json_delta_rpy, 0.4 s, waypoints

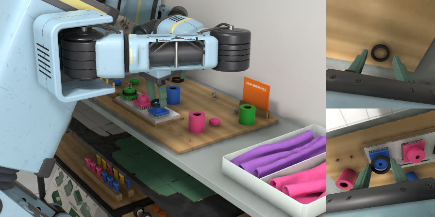R 377 -82 76, 14 0 -99, 0 100 0, 46. L 639 177 43, 1 0 -100, 1 100 0, 60. Base. Camera -385 -1217 612, 52 76 -38, 82 -57 0

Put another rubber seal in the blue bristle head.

{"right": {"position": {"x": 3.1, "y": 0.0, "z": -5.1}, "rotation": {"roll": 0.3, "pitch": 5.0, "yaw": 0.0}, "grip": 0.37}, "left": {"position": {"x": 0.0, "y": 0.0, "z": -0.1}}, "base": {"forward": 0.0, "left": -0.1, "turn_left": 0.0}}
